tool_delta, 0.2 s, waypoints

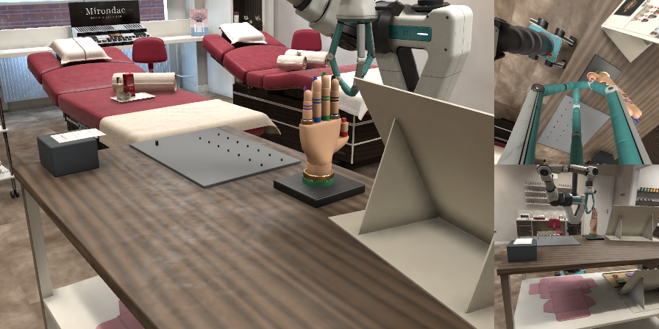R 224 224 1119, -1 100 -1, -82 -1 -58, 0, tips 0 -4 199, 4 3 200, -5 3 200. Base. Camera 1285, -1 33 94, 100 2 0

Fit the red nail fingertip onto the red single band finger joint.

R479497495501499506517t500514494i481488490m518490492 B500500500
